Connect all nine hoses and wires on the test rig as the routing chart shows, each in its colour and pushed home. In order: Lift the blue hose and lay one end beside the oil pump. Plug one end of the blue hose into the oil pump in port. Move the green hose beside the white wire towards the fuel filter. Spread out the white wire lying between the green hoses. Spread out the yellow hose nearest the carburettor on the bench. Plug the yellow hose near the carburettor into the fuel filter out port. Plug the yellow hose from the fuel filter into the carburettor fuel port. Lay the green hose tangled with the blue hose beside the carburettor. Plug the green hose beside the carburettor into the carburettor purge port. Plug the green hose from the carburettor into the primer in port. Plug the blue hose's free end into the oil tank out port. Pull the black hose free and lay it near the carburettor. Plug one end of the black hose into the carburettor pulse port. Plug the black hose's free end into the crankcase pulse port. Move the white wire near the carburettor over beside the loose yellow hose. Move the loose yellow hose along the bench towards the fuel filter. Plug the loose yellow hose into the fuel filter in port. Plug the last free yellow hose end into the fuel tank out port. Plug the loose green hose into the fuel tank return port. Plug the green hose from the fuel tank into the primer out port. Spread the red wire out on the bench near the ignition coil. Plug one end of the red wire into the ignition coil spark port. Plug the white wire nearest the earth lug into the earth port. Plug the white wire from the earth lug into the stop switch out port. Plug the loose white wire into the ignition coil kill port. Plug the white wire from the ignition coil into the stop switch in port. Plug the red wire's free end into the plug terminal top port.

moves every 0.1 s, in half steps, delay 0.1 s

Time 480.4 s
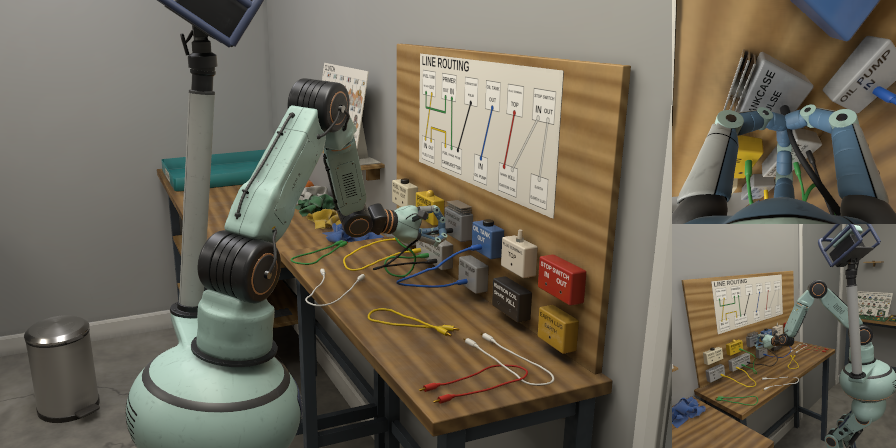C518 R564641681591524534477597491000t500497631i507505632m493505632e489552618

R496500499t500510492i484490487m516490487
Rt500511491i483490486m516490486
Ri483490485m517490485
Ri484490486m516490486
Rt500512490i482489484m518489484
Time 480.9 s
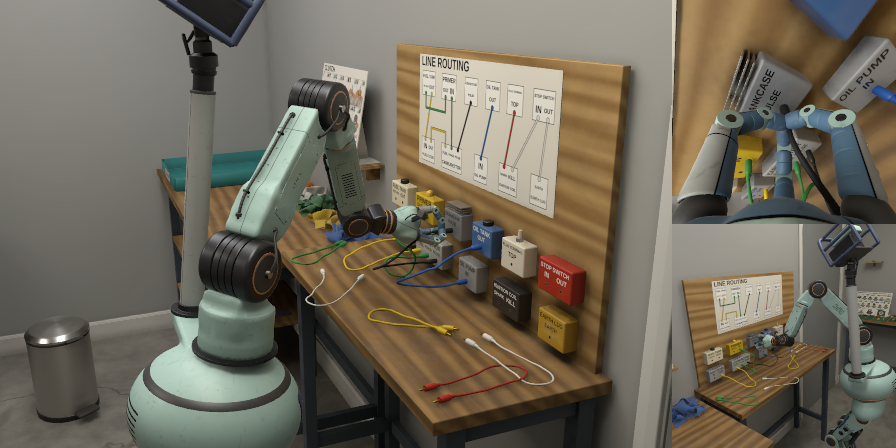C518 R564641681591524534477597492000t500497632i507504632m493504632e489552618

Ri481489483m518489483
Rt500513489i481488482m519488482
Ri480488482
hold
R500498500t500506493i487492488m513492488
R502496500t500492500i501500496m498500496
R498486500t500482502i512506500m488506500
R494474499t500480503i514508501m486508501
R489464495500500502500t500487501i512507501m488507501
R487460495499500506500i506504501m495503501
R481464491494500515500t500500499i501501500
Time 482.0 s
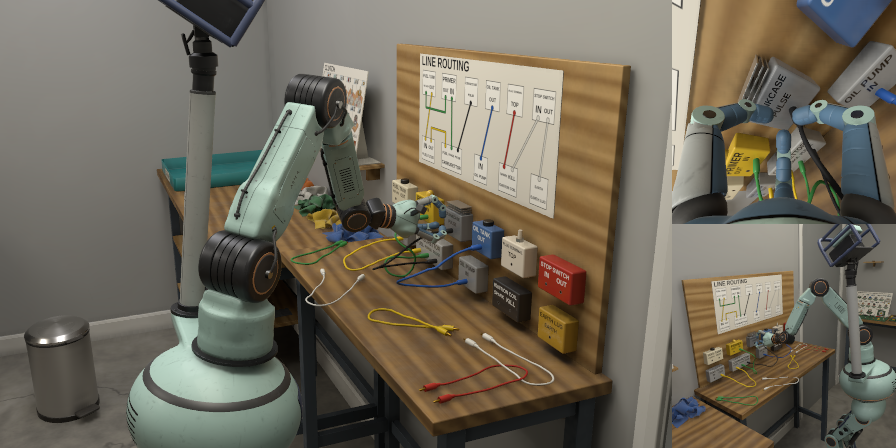C518 R562636681591525534477597492028t500477634i519510632m481511632e486549615

R476472490491500522500
R472476489490500526500i499500500
R470476489490500526500
R468476488492500527500
R464478485491502529500
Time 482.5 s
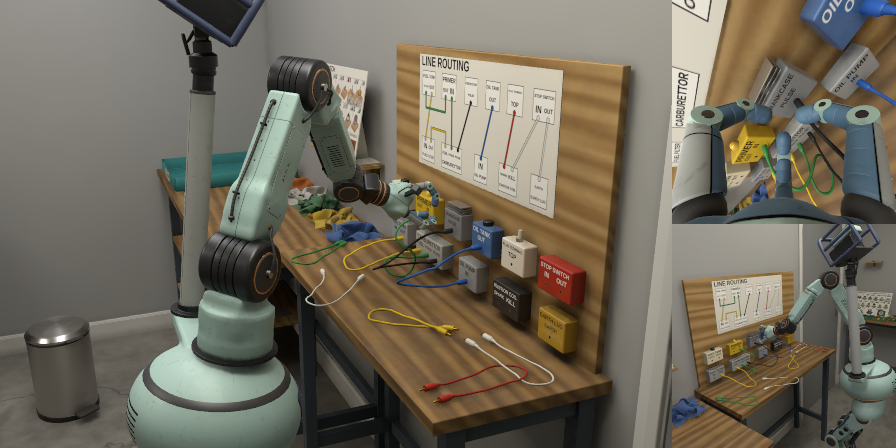C518 R557630678585542531461591485030t500477633i520512632m480511633e479539603

R459484484489500530500t500504498i495497498m506497497
R453488483489500530500t500502500i498498500m502499500
R445490481489500530500t500506497i493495496m508496496
R443494478489500528500t500499501i501500501m499500501
R453496483491500522500t500499501
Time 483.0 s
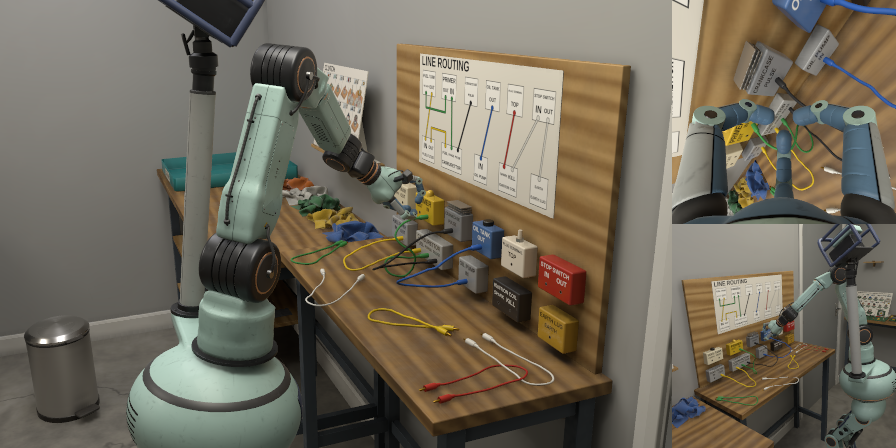C518 R543625673569567526437574477022t500480632i516509631m484510631e473533592

R468498488494500517500
R485500494
hold
R500502500
hold
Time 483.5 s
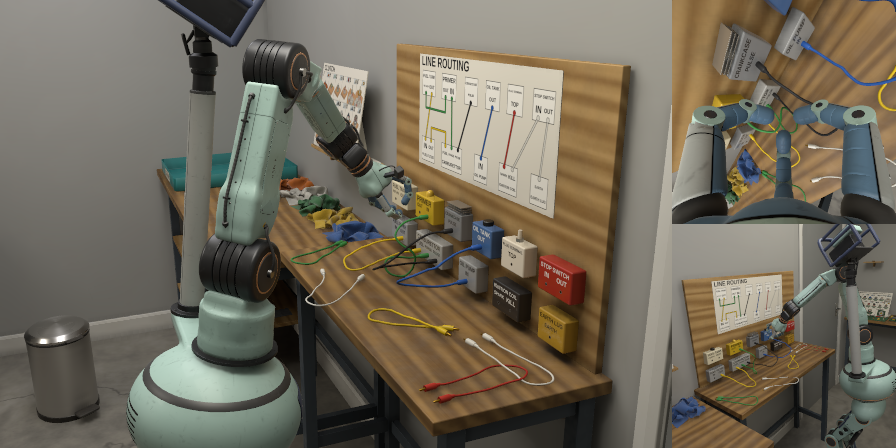C518 R535625671561576523428565474025t500479632i518510632m482510632e470531588

hold
B500502500
B500506500
B500511500
B500516500
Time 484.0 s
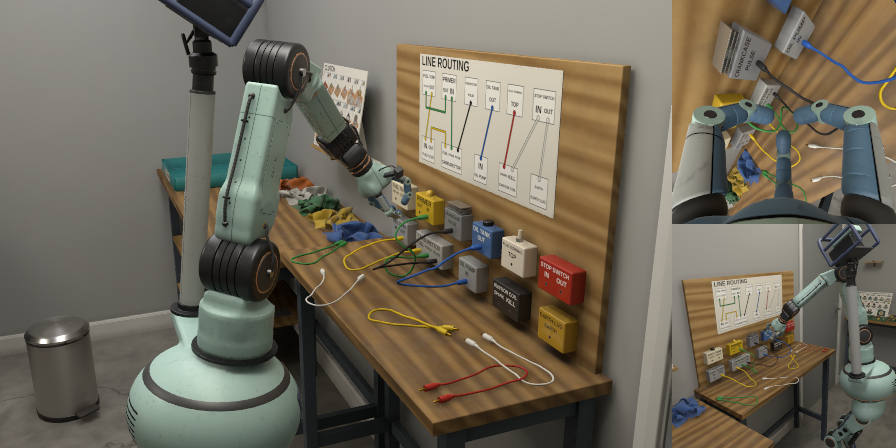C518 R535625672560576523428565474025t500479632i518510632m482510632e470531589

B501521500
B501525500
B500528500
B500530500
B501532501
